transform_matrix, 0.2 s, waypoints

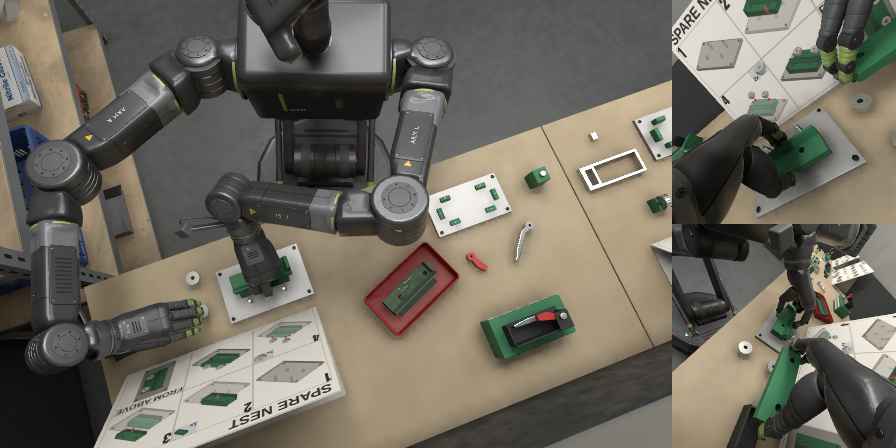R 552 -293 84, 0 0 -100, -35 94 0, 96, tips 16 -14 122, 22 113 120, 5 112 123, -12 107 122, -29 105 102. L 456 -119 38, 7 2 -100, -93 -37 -8, 33, tips 14 -22 124, 23 -70 125, 6 -71 125, -11 -43 56, -22 -42 51. Base. Camera 574 45 1009, -23 0 -97, -1 100 0
right matrix: -0.936 -0.352 -0.004 0.552 -0.352 0.936 0.002 -0.293 0.003 0.003 -1.000 0.084; gripper: 0.096; thumb: 0.016 -0.014 0.122; index: 0.022 0.113 0.120; middle: 0.005 0.112 0.123; ring: -0.012 0.107 0.122; little: -0.029 0.105 0.102
left matrix: 0.369 -0.926 0.074 0.456 -0.929 -0.369 0.022 -0.119 0.006 -0.077 -0.997 0.038; gripper: 0.033; thumb: 0.014 -0.022 0.124; index: 0.023 -0.070 0.125; middle: 0.006 -0.071 0.125; ring: -0.011 -0.043 0.056; little: -0.022 -0.042 0.051
base: 0.000 0.000 0.000

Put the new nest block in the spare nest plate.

right matrix: -0.936 -0.352 -0.004 0.552 -0.352 0.936 0.000 -0.293 0.003 0.002 -1.000 0.084; thumb: 0.014 0.012 0.125; index: 0.020 0.082 0.127; middle: 0.005 0.096 0.125
left matrix: 0.370 -0.926 0.074 0.456 -0.929 -0.369 0.022 -0.119 0.006 -0.077 -0.997 0.037; gripper: 0.018; thumb: 0.018 -0.063 0.107; index: 0.021 -0.049 0.118; middle: 0.006 -0.051 0.118; ring: -0.010 -0.043 0.056; little: -0.021 -0.041 0.052
